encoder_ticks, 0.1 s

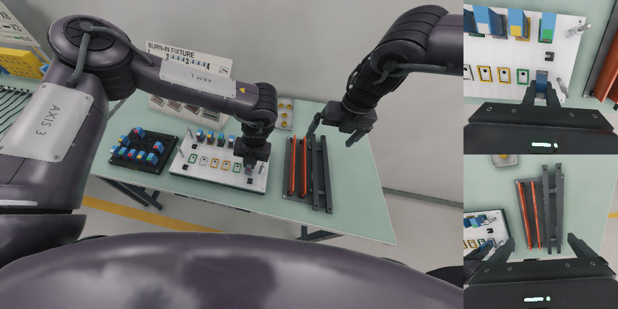R joints 136 48 -136 109 -72 24 152, 463 -276 201, 0 0 -100, -17 -99 -1, 110. L joints 104 3 -113 94 -67 12 171, 423 -40 80, 0 0 -100, -17 -99 0, 19. Torso joints 756. Base. Camera 125 2 604, 54 4 -84, 7 -100 0
3600,2598,502,3291,1225,2326,3782,110,3226,2086,760,3119,1289,2183,3994,19,756,0,0,2048

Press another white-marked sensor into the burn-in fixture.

3598,2596,502,3288,1226,2327,3781,110,3222,2082,756,3110,1289,2183,3990,0,756,0,0,2048
